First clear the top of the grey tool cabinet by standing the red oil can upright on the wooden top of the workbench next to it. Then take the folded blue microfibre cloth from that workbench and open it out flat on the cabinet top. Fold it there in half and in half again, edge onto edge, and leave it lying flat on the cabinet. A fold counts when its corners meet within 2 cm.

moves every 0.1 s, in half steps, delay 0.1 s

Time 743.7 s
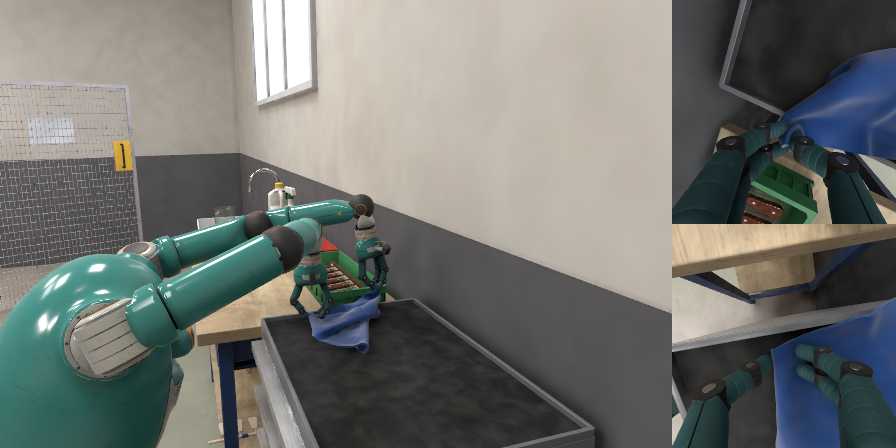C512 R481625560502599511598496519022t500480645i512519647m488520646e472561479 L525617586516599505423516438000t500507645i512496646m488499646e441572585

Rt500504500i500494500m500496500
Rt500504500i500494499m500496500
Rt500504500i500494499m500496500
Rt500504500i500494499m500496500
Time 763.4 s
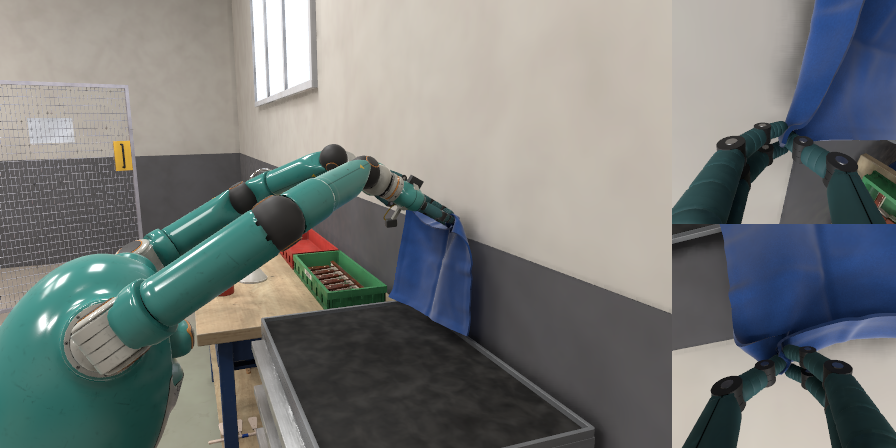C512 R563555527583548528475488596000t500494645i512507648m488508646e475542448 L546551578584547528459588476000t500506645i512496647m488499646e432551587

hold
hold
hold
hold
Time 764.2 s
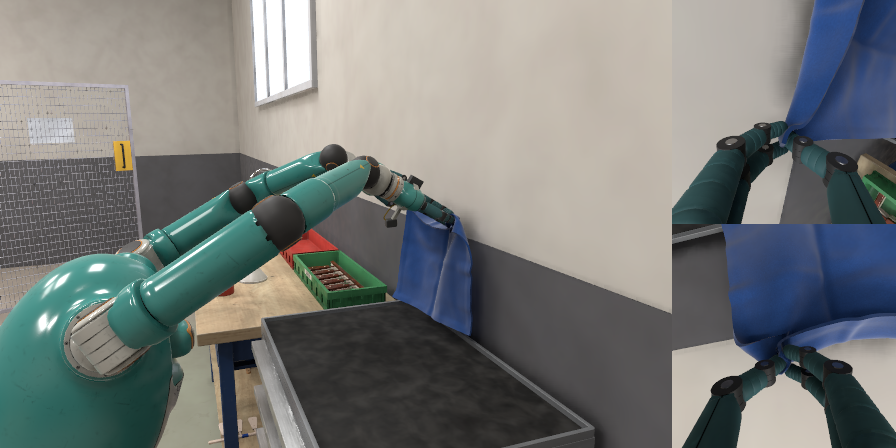C512 R563555527583548528475488596000t500494645i512507648m488508646e475542448 L546551578584547528459588476000t500506645i512496647m488499646e432551587

hold
hold
hold
hold
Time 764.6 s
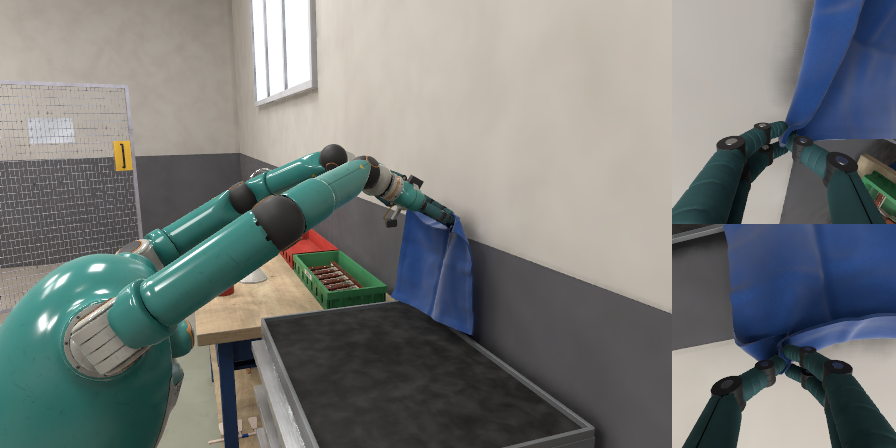C512 R563555527583548528475488596000t500494645i512507648m488508646e475542448 L546551578584547528459588476000t500506645i512496647m488499646e432551587

hold
hold
hold
hold
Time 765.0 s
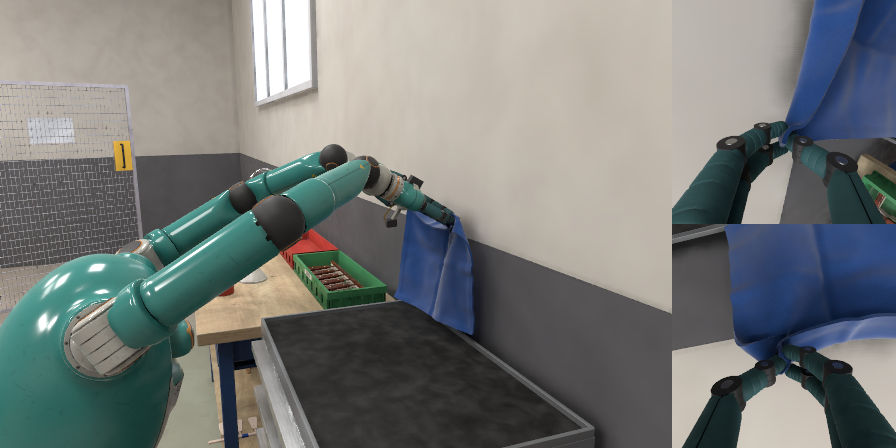C512 R563555527583548528475488596000t500494645i512507648m488508646e475542448 L546551578584547528459588476000t500506645i512496647m488499646e432551587

hold
hold
hold
hold
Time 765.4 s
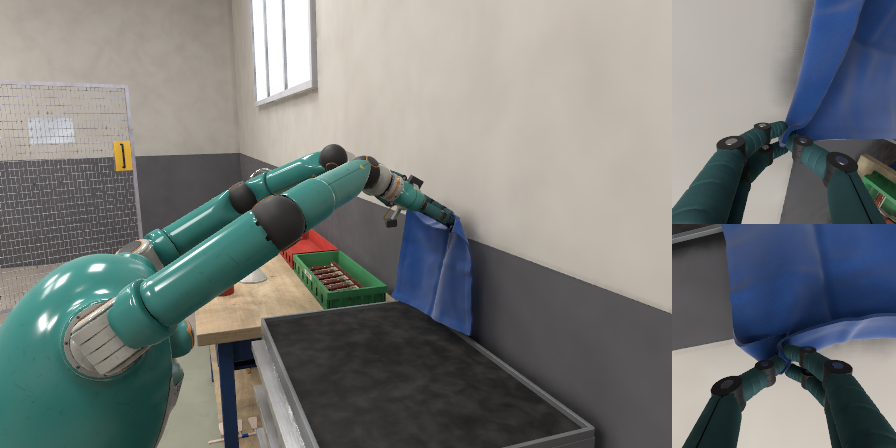C512 R563555527583548528475488596000t500494645i512507648m488508646e475542448 L546551578584547528459588476000t500506645i512496647m488499646e432551587

hold
hold
hold
hold
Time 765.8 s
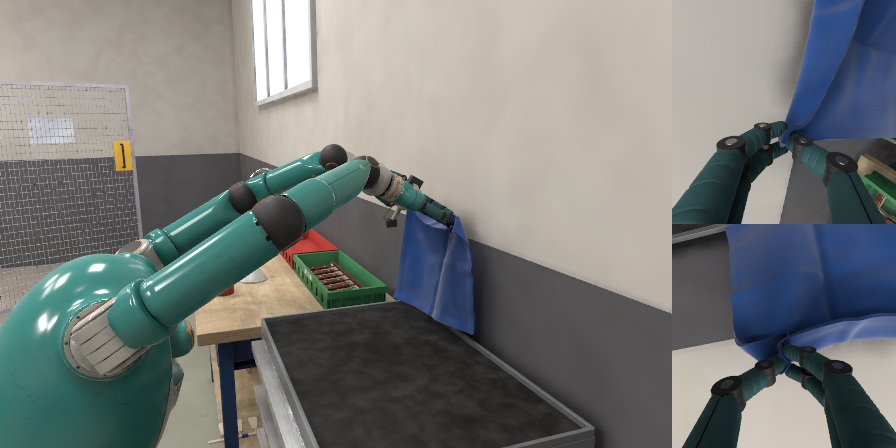C512 R563555527583548528475488596000t500494645i512507648m488508646e475542448 L546551578584547528459588476000t500506645i512496647m488499646e432551587

hold
hold
hold
hold
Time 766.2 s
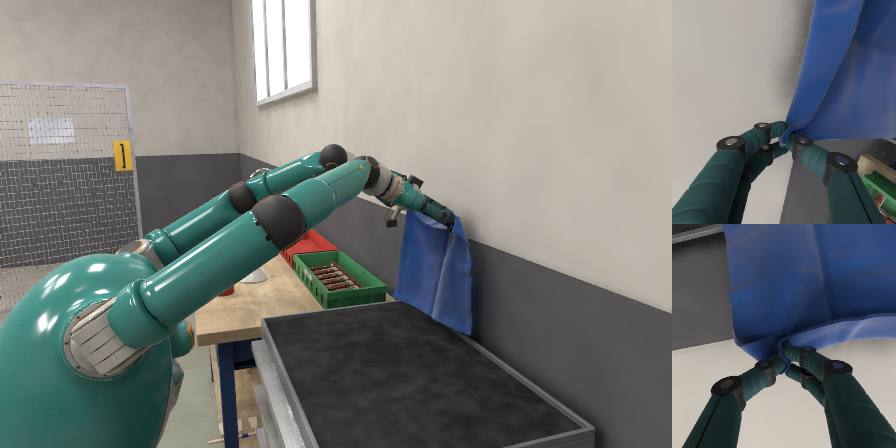C512 R563555527583548528475488596000t500494645i512507648m488508646e475542448 L546551578584547528459588476000t500506645i512496647m488499646e432551587

hold
R483524494497500505500 L485524495498500508500
R464546487496500513500 L466546488499502515500
R447546480496500518500 L448546483500502518500
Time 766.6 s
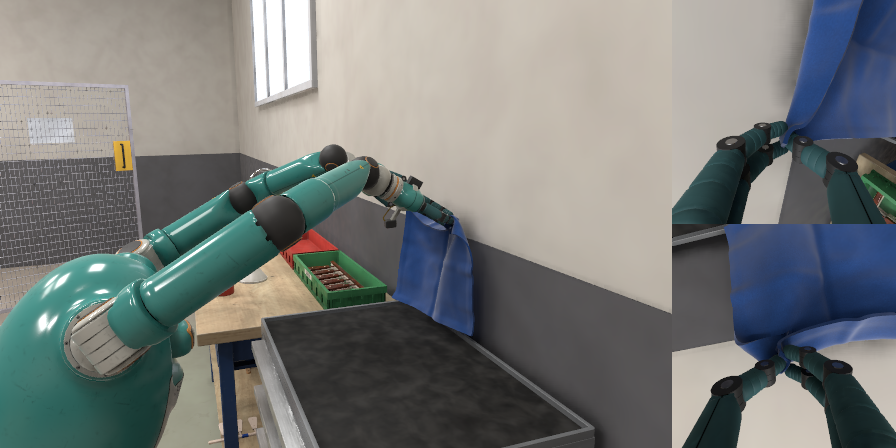C512 R560558526582551527476488596000t500494645i512507648m488508646e476542445 L544555577582550527455586475000t500506645i512496647m488499646e431551589

R434532476496500518500 L435532479500504518500
R424524473496500518500e491480460 L427524477501504516500
R421522474495500520500e486478462 L425522476501504516500
R421522474493500519500 L426524474500504518500
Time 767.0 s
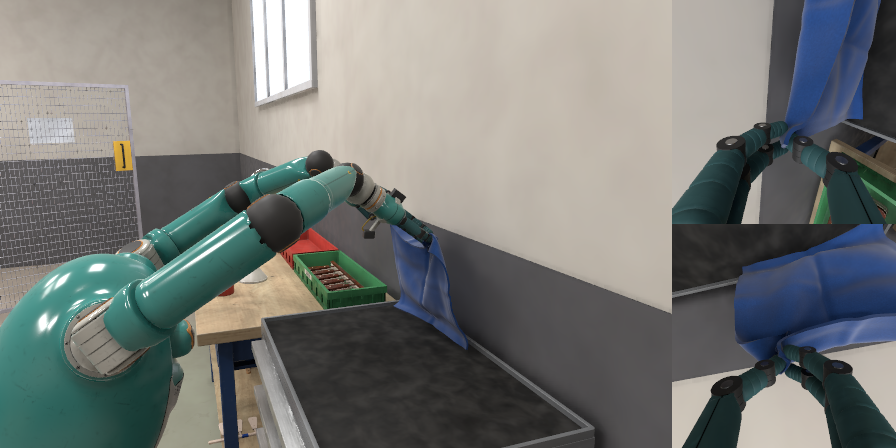C512 R545566520575562525477488597000t500494645i512507648m488508646e474539435 L529562572576560526445580477000t500506645i512496647m488499646e424550596

R428522473494502517500 L431522477500504518500
R457514483496502512500 L458514486
R487504496
hold
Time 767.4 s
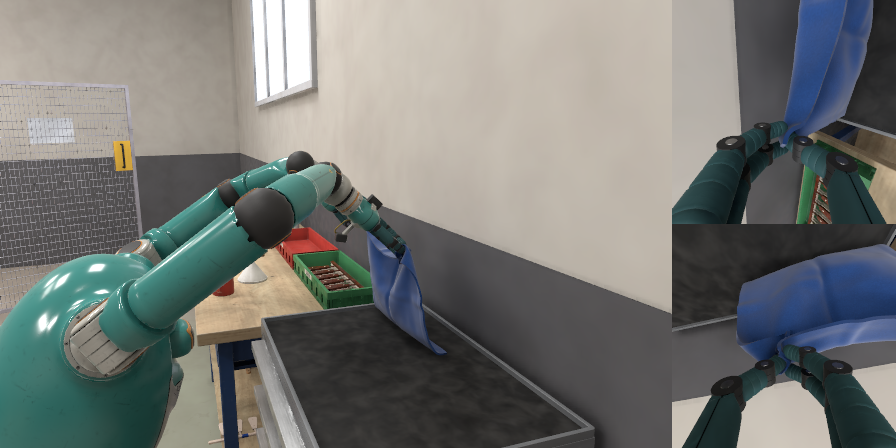C512 R533569516568569523479489597000t500494645i512507648m488508646e473537431 L517566568571566524438575479000t500506645i512496647m488499646e420550599

L502500501499500502500
R500500500
hold
hold
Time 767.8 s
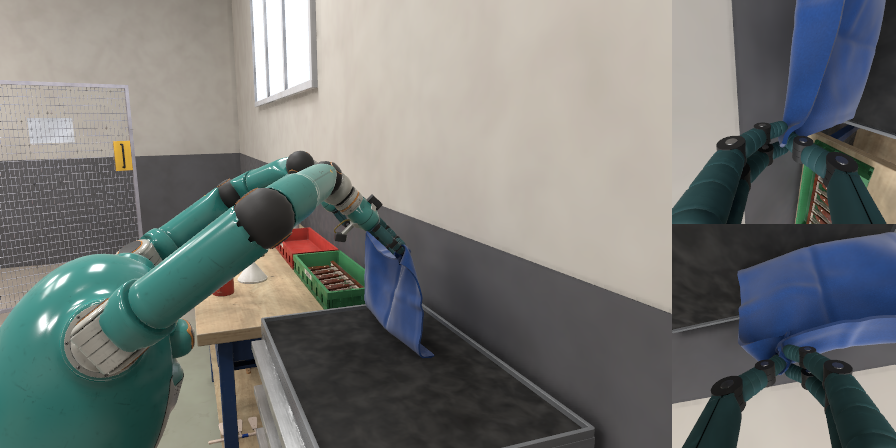C512 R533569516568570523479489597000t500494645i512507648m488508646e473537431 L517566568571567524437575479000t500506645i512496647m488499646e421550599

hold
hold
hold
hold
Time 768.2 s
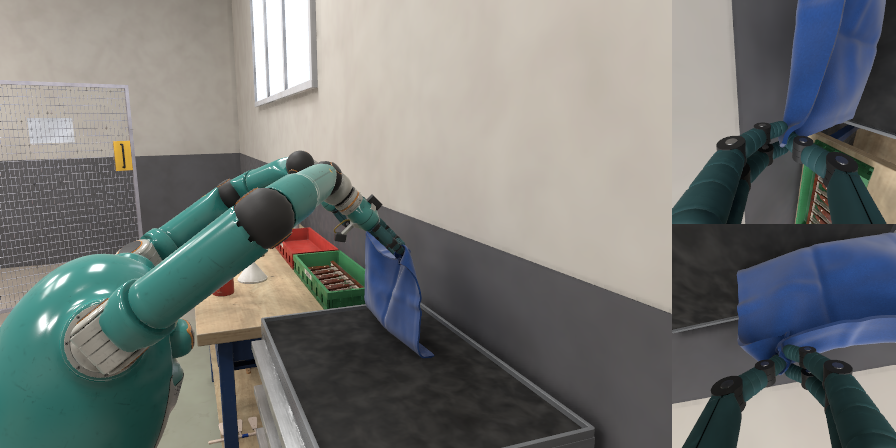C512 R533570516568570523479489597000t500494645i512507648m488508646e473537431 L517566568571567524437575479000t500506645i512496647m488499646e421550599

hold
hold
hold
hold
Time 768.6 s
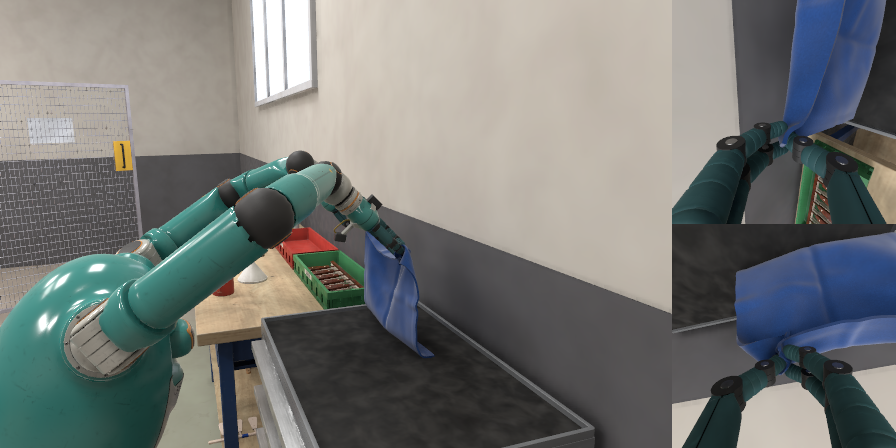C512 R533570516568570523479489597000t500494645i512507648m488508646e473537431 L517566568571567524437575479000t500506645i512496647m488499646e421550599

hold
hold
hold
hold
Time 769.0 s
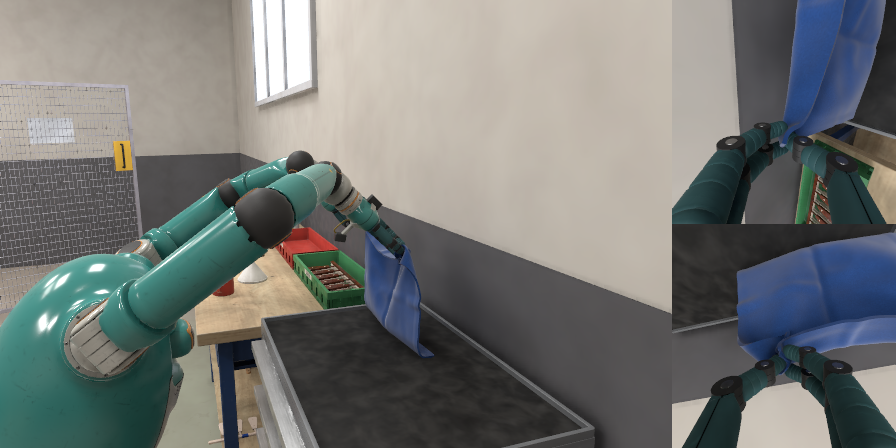C512 R533570516568570523479489597000t500494645i512507648m488508646e473537431 L517566568571567524437575479000t500506645i512496647m488499646e421550599

hold
hold
hold
hold
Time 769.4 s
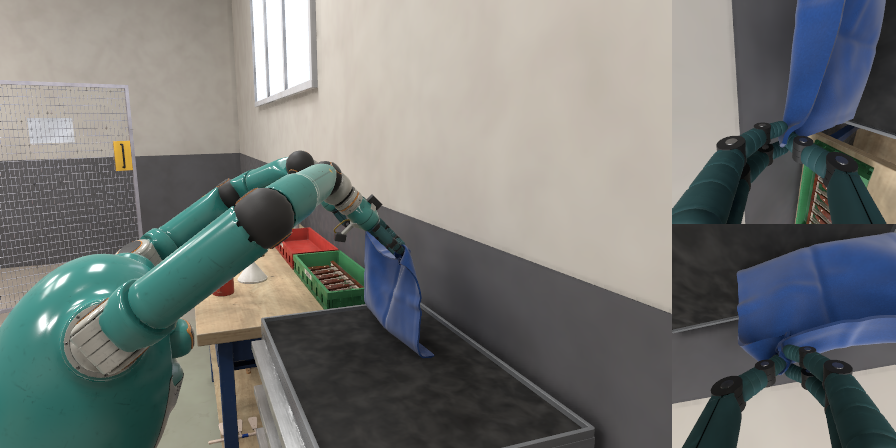C512 R533570516568570523479489597000t500494645i512507648m488508646e473537431 L517566568571567524437575479000t500506645i512496647m488499646e421550599

hold
hold
hold
hold
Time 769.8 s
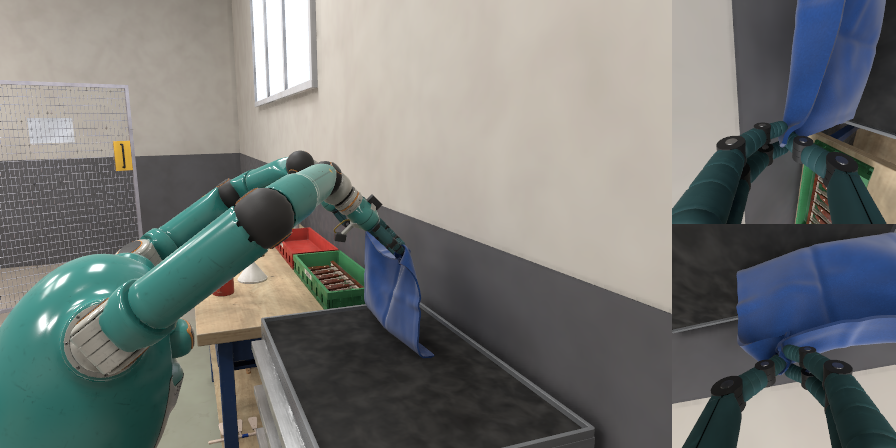C512 R533570516568570523479489597000t500494645i512507648m488507646e473537431 L517566568571567524437575479000t500506645i512496647m488499646e421550599

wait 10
R470528492487502505500 L471530490491506509500
R442554482472504511500 L444560483485512517500
R430562483466506510500e490486524 L433572482482514518500
R431562481466508510500e490486533 L433570482479516519500
